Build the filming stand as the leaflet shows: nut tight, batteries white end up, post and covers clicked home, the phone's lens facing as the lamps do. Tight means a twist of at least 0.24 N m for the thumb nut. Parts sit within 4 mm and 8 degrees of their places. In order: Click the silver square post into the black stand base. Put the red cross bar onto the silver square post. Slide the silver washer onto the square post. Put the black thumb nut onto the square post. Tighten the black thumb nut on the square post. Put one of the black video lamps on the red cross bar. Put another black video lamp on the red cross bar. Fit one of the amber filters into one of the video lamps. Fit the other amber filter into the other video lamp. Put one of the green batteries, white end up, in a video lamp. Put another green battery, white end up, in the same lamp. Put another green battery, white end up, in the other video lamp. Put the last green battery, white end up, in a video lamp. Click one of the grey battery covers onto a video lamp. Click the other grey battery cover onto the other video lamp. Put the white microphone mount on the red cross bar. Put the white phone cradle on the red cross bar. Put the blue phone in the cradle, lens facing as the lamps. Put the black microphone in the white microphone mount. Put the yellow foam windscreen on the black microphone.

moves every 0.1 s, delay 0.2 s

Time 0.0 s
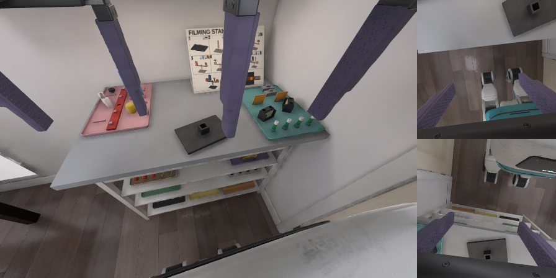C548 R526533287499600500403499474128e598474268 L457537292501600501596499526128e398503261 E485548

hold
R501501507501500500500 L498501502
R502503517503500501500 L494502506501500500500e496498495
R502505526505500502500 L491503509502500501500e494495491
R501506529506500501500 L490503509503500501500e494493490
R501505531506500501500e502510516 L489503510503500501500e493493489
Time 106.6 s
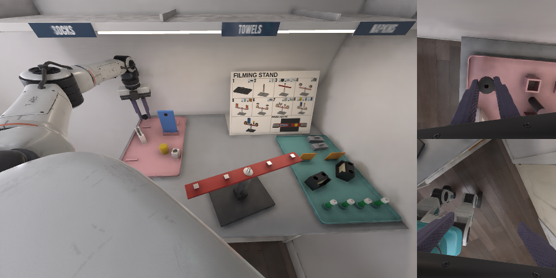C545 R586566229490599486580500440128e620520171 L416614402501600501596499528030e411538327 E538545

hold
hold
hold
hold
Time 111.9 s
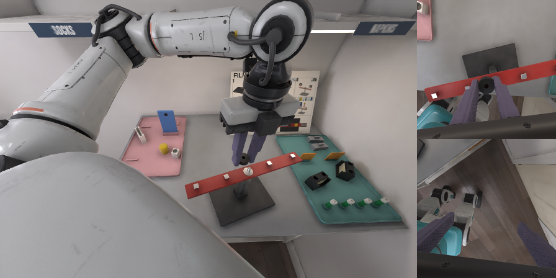C545 R586566229490599486580500440128e621520171 L525576302500600501597499525030e459516336 E538545

hold
hold
hold
L500500500
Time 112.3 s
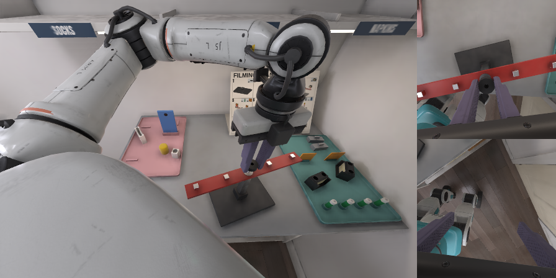C545 R586566229490599486580500440128e620520171 L530580300501600501597499525030e464516335 E538545

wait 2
L499500500
L498501500
hold
L499500501
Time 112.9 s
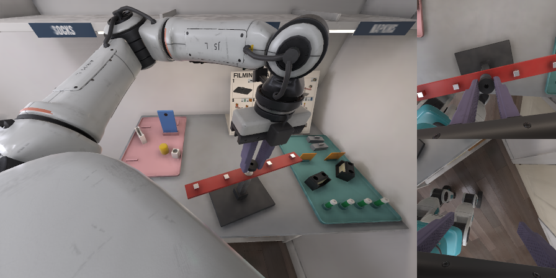C545 R586566229490599486580500440128e621520171 L529580300501600501597499525030e464516335 E538545

hold
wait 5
L500501500
hold
L500502500
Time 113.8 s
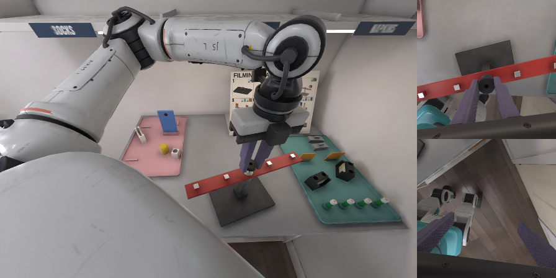C545 R586566229490599486580500440128e621520171 L529580301501600501597499525030e463517336 E538545

L500502500
L500502500
L500502500
hold
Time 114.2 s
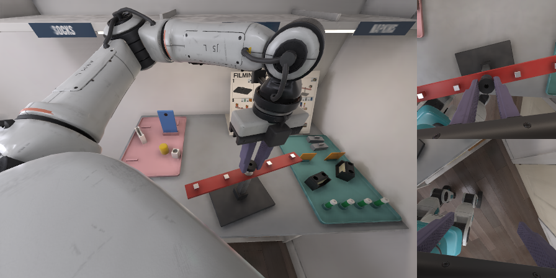C545 R586566229490599486580500440128e621520171 L529581301501600501597499525030e463517336 E538545

L500502500
hold
L500502499
hold
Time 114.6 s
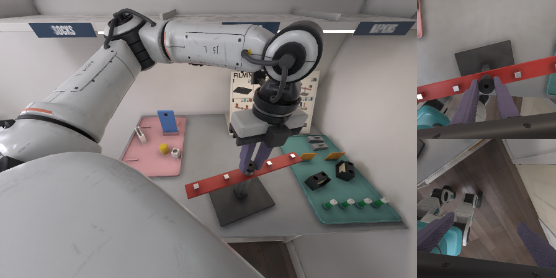C545 R586566229490599486580500440128e621520171 L529581301501600501597499525030e463517336 E538545

L500502500
L499502500
L499502500
hold
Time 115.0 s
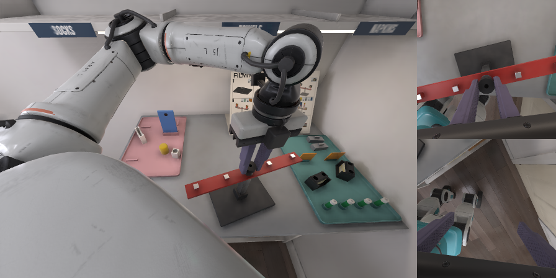C545 R586566229490599486580500440128e621520171 L529582301501600501597499525030e463518336 E538545

L500502500
hold
L500502499
hold
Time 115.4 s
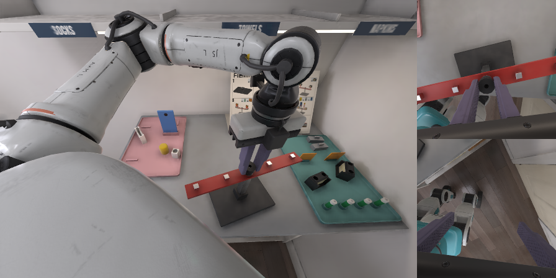C545 R586566229490599486580500440128e621520171 L529583301501600501597499525030e463518336 E538545

L499501499
L499502499
hold
hold
L500501500
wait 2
L499502500
hold
L500502500
hold
L500502499
L499502499
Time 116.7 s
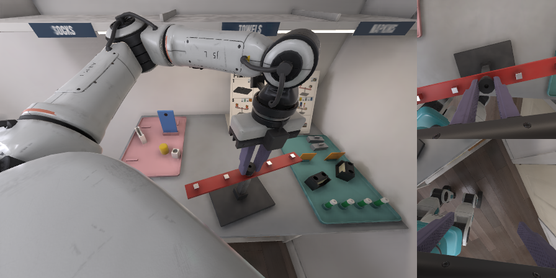C545 R586566229490599486580500440128e621520171 L529583301501600501597499525030e464518336 E538545

hold
L498501500
hold
L499501500
L499501501
L500502501
hold
L500501500
L501501500
hold
L501502499
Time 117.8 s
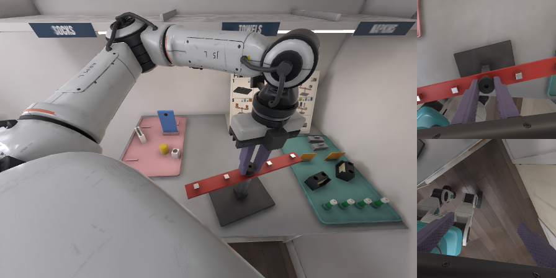C545 R586566229490599486580500440128e621520171 L529583301501600501597499525030e463518336 E538545

L501502498
L500501498
L500501497
hold
L499501497
hold
L498501498
L499501499
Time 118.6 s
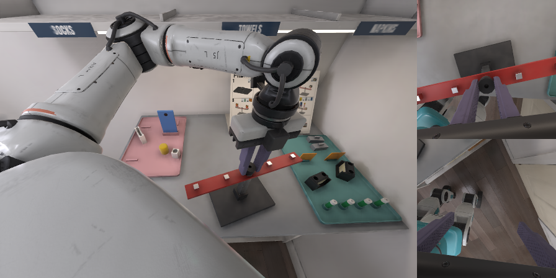C545 R586566229490599486580500440128e620520171 L529583300501600502597499525030e464518336 E538545

L499501500
L499502501499501500500
L500502501
hold
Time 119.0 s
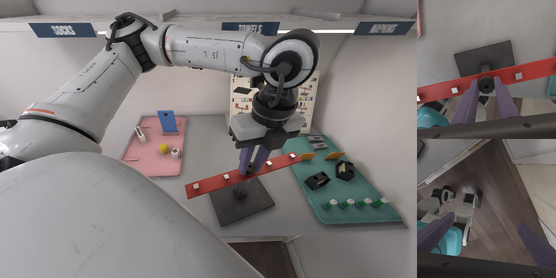C545 R586566229490599486580500440128e620520171 L529583301501600501597499525030e463518336 E538545

L500501501
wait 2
L500502502
L499501502
L499501503
L499502504
L499502505501499501500
L500500501500500500500
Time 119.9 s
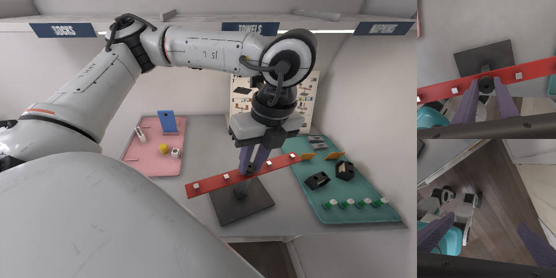C545 R586566229490599486580500440128e620520171 L529583301501600500597499524030e463519336 E538545

hold
hold
hold
hold
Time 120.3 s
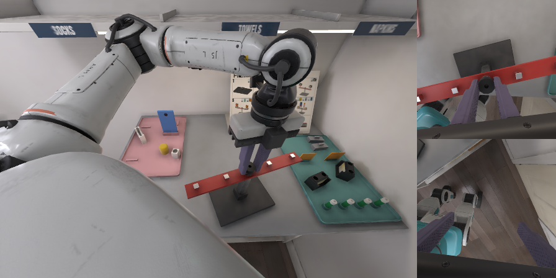C545 R586566229490599486580500440128e620520171 L529583301501600500597499524030e463519336 E538545

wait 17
L500500501500502500500
L500500501500508500500
L500500501500513500500
L500500501500515500500
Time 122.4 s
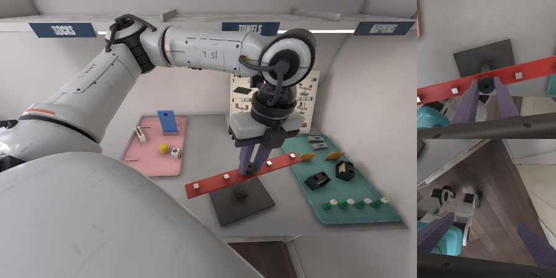C545 R586566229490599486580500440128e621520171 L529583301501600500597499523030e463519336 E538545

L500500501501516500500
L500500501501516500500
L500500500500515500500
L500500500500515500500
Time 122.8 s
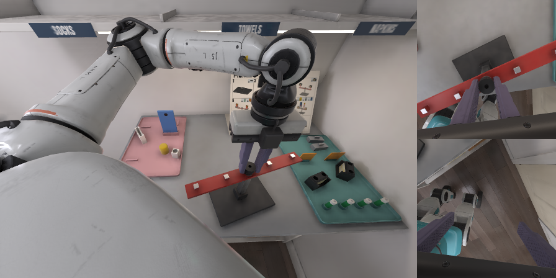C545 R586566229490599486580500440128e621520171 L529583301501600500600499501029e463520337 E538545

L500500500500515500500
L500500500500515500500
L500500501500515500500
L500500501500515500500
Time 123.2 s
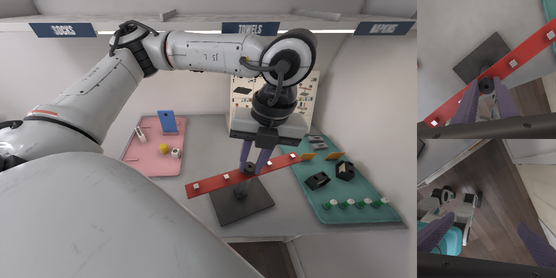C545 R586566229490599486580500440128e621520171 L529583301501600499598499478029e463522337 E538545

L500500500500515499500
L500500500500515499500
L500500501500515500500
L500500501501515500500
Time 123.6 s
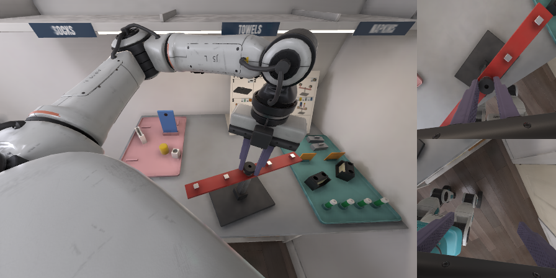C545 R586566229490599486580500440128e620520171 L529583301501600499590498456029e464523337 E538545

L500500501501515499500
L500500501500515499500
L500500501500512500500
L500500501500506500500
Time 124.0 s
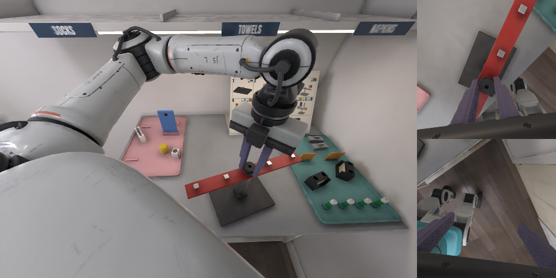C545 R586566229490599486580500440128e620520171 L529583302501600499577498436029e464524337 E538545

hold
hold
L500500501500506500500
L500500501500521500500
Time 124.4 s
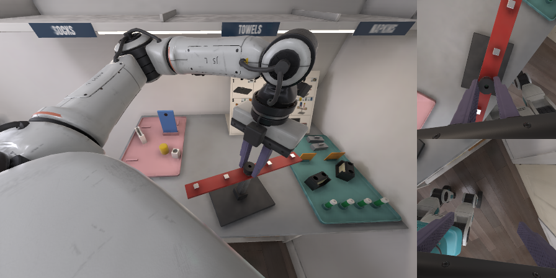C545 R586566229490599486580500440128e621520171 L529583302501600499569498428029e464525337 E538545

L500500501500533500500
L500500501501537499500
L500500501501537499500
L500500501500538500500
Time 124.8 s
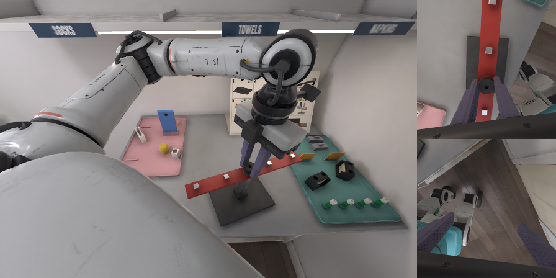C545 R586566229490599486580500440128e621520171 L530583302501600498540498408029e465527338 E538545

L500500501500532500500
L500500501500517500500
hold
hold
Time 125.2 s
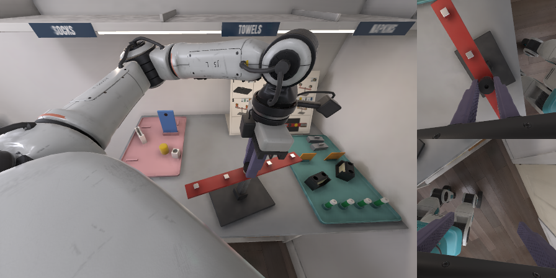C545 R586566229490599486580500440128e620520171 L530583302501600498494498400029e465529338 E538545

L500500500500500500517
hold
hold
hold
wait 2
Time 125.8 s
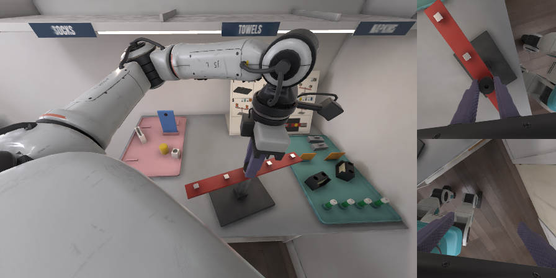C545 R586566229490599486580500440128e621520171 L530583302501600498489498401043e465529338 E538545

L500500500
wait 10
L500500500500495500500
L500500500500483500500
L500500500500474500500
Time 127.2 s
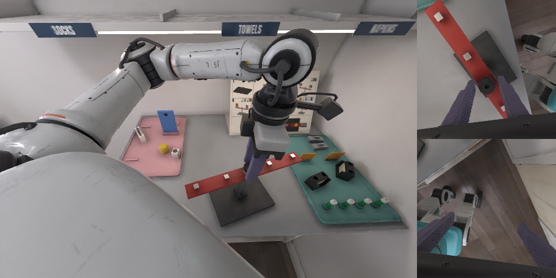C545 R586566229490599486580500440128e621520171 L530583302501600498490498400046e465529338 E538545

L500500500500470500500
L500500500500470500500
L499500500499470500500
L499500500499470500500
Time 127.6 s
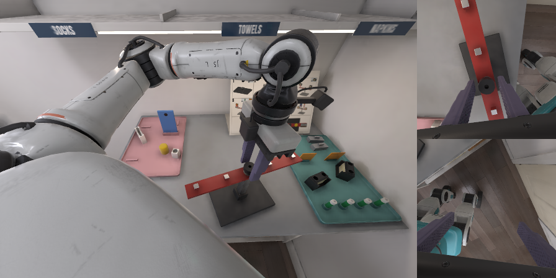C545 R586566229490599486580500440128e621520171 L530583302501600499529498404046e465528338 E538545

L500500500500470500500
L501500499500470501500
L501500499500470501500
L500500500500470500500
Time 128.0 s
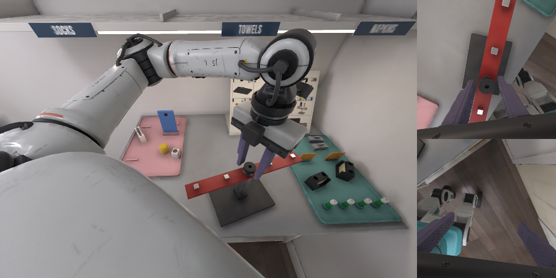C545 R586566229490599486580500440128e621520171 L529583301502600499569498428046e464527338 E538545

L500500500500470500500
L500500500499470500500
L500500500499470500500
L499500501500469500500
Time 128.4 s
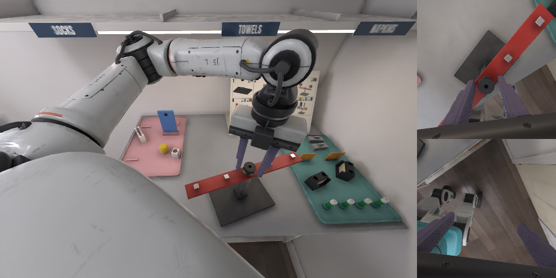C545 R586566229490599486580500440128e621520171 L529583301501600499594498466046e465526337 E538545

L499500500500469500500
L500500500500470500500
L500500500500470500500
L500500500500470500500
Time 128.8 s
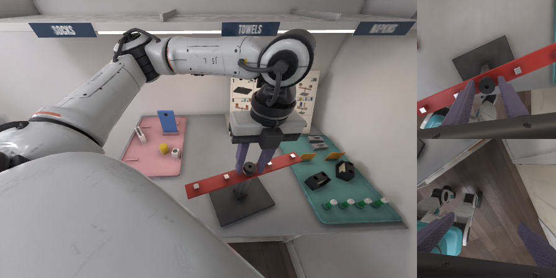C545 R586566229490599486580500440128e621520171 L529583301502600500599498513046e464525337 E538545

L500500500500470500500
L500500500500470500500
L501500500499470500500
L501500500499470500500
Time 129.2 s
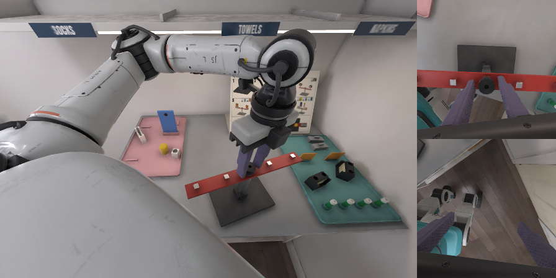C545 R586566229490599486580500440128e621520171 L529583301501600501580499560046e463523337 E538545

L500500500500470500500
L500500500500470500500
L500500500500470500500
L500500500500470501500
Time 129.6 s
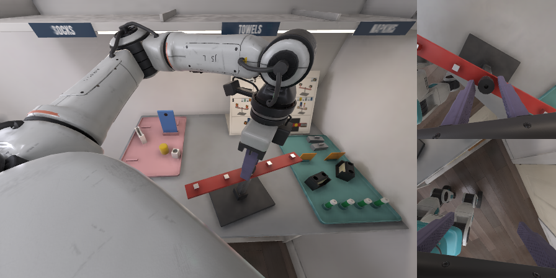C545 R586566229490599486580500440128e621520171 L529583300501600500549499587046e463522337 E538545

L500500500500475500500
L500500500500487500500
hold
hold
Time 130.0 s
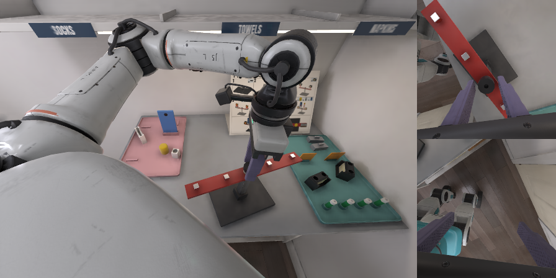C545 R586566229490599486580500440128e620520171 L530583300501600501512499599046e463521337 E538545

L500500500500500500500
hold
hold
hold
L500500500500500500495
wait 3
L500500500500500500495
hold
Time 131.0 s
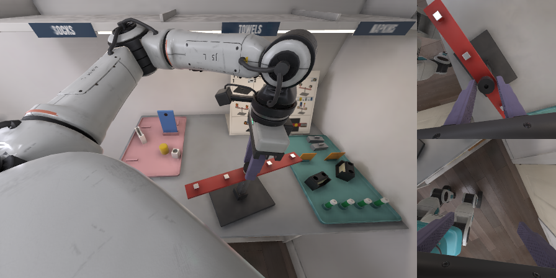C545 R586566229490599486580500440128e621520171 L530583300500600501511499599041e463521337 E538545

L500500500500500500495
hold
L500500500500500500495
hold
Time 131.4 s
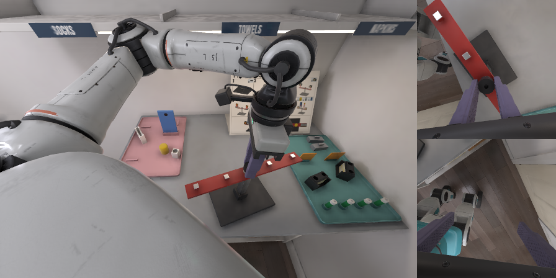C545 R586566229490599486580500440128e621520171 L530583300500600501511499599031e463521337 E538545

hold
hold
L500500500500500500495
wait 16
L500500500500506500500
L500500500500521500500
L500500500500534500500
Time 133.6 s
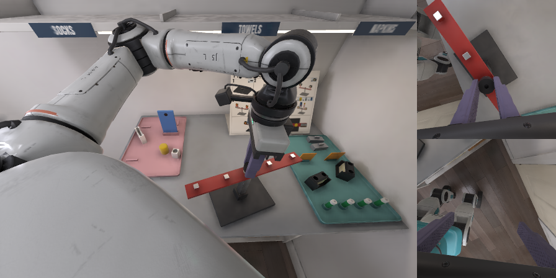C545 R586566229490599486580500440128e621520171 L530583300500600501511499599029e463521337 E538545

L500500500500539500500
L500500500500539499500
L500500500500539499500
L500500500500539500500
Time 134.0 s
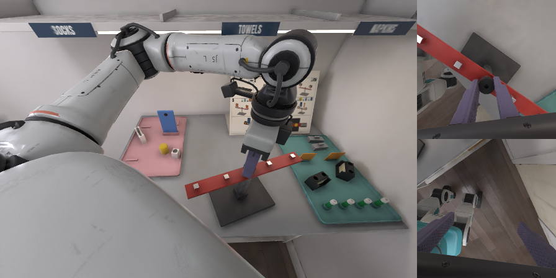C545 R586566229490599486580500440128e621520171 L529583300501600500552499585029e464523337 E538545

L500500500500539500500
L500500500500539500500
L500500500501539499500
L500500500501539499500
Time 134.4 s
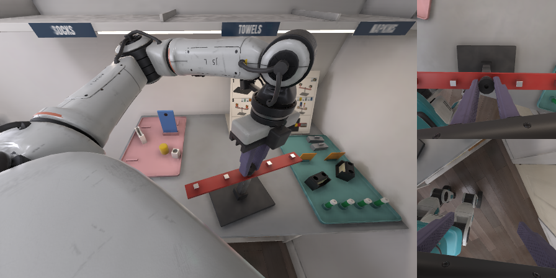C545 R586566229490599486580500440128e620520171 L529583301501600500591499541029e464526337 E538545

L500500500500539500500
L500500500500539500500
L500500500500539499500
L500500500500539499500
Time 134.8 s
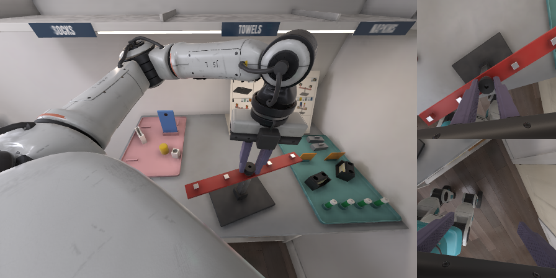C545 R586566229490599486580500440128e621520171 L529583301501600499598499482029e465529338 E538545

L500500500500539499500
L500500500500539499500
L500500500500539499500
L500500500500539499500
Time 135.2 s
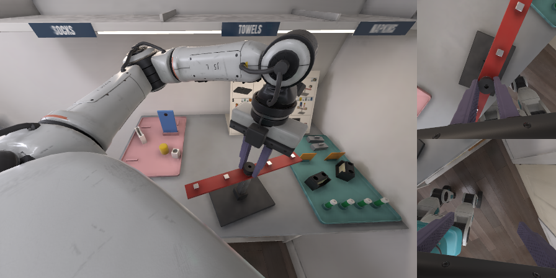C545 R586566229490599486580500440128e620520171 L529583301501600498571498430029e465531338 E538545

L500500500500539499500
L500500500500539499500
L500500500500533499500
L500500500500518499500
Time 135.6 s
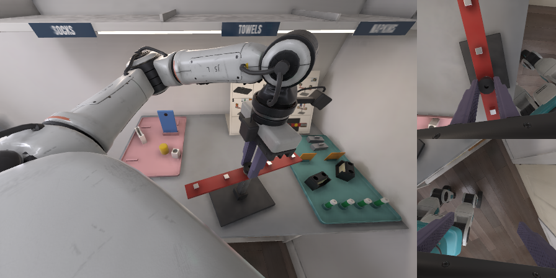C545 R586566229490599486580500440128e620520171 L529583302500600498520498402029e466533338 E538545

hold
L500500500500500500500
hold
L500500500500500500517
